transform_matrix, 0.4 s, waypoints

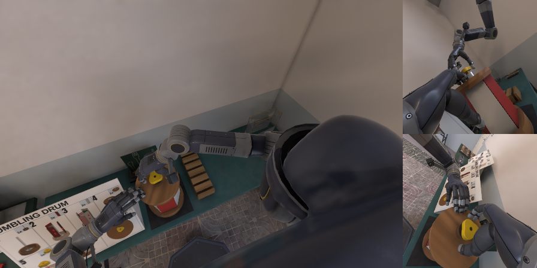R 407 -49 274, 0 -1 -100, 46 89 -1, 70, tips 15 4 124, 24 90 125, 6 90 125, -10 41 64, -21 39 59. L 386 58 194, 14 -79 -59, -10 59 -80, 96, tips 15 12 123, 21 -105 124, 4 -106 125, -12 -107 122, -28 -104 102. Base. Camera 93 -44 887, 50 -34 -79, -56 -83 0
right matrix: -0.888 0.459 -0.004 0.407 0.459 0.888 -0.010 -0.049 -0.001 -0.011 -1.000 0.274; gripper: 0.070; thumb: 0.015 0.004 0.124; index: 0.024 0.090 0.125; middle: 0.006 0.090 0.125; ring: -0.010 0.041 0.064; little: -0.021 0.039 0.059
left matrix: -0.985 -0.096 0.142 0.386 -0.171 0.587 -0.791 0.058 -0.007 -0.804 -0.595 0.194; gripper: 0.096; thumb: 0.015 0.012 0.123; index: 0.021 -0.105 0.124; middle: 0.004 -0.106 0.125; ring: -0.012 -0.107 0.122; little: -0.028 -0.104 0.102
base: 0.000 0.000 0.000

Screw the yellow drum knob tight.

right matrix: -0.944 -0.331 -0.005 0.409 -0.331 0.944 -0.003 -0.048 0.006 -0.001 -1.000 0.276; thumb: 0.015 0.005 0.124; ring: -0.010 0.041 0.066
left matrix: -0.985 -0.106 0.136 0.385 -0.172 0.604 -0.778 0.057 0.000 -0.790 -0.614 0.187; gripper: 0.088; index: 0.021 -0.091 0.127; middle: 0.004 -0.098 0.126
